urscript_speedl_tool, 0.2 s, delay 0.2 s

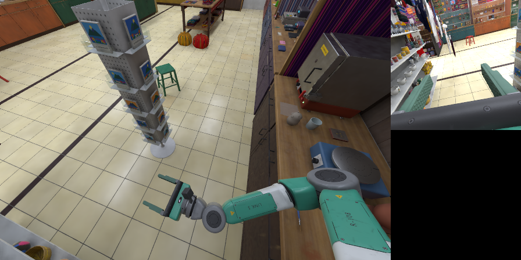R -148 509 105, -93 5 36, 36 0 93, 87. Base. Camera 1689, 0 81 59, 100 0 0

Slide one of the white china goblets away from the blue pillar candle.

speedl(in_tool([0.000, 0.000, 0.000, 0.00, 0.00, 0.00]), a=5)
rq_move(54)
set_base([0.325, 0.020, 0.42])
